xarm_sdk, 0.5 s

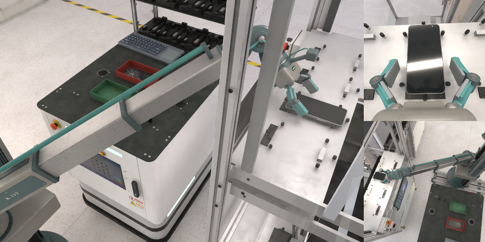R 863 645 355, 76 1 -64, 1 -100 0, 96. Base. Camera 916 -107 954, -37 60 -71, 85 52 -1
arm.set_servo_cartesian([863.3, 645.4, 355.4, 179.8, -49.9, 0.6])
arm.set_gripper_position(847)
base.move(0.0, 0.0, 0.0)

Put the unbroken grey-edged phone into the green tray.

arm.set_servo_cartesian([863.5, 644.7, 353.4, 179.9, -49.9, 0.6])
arm.set_gripper_position(528)
base.move(-0.1, 0.0, 0.0)
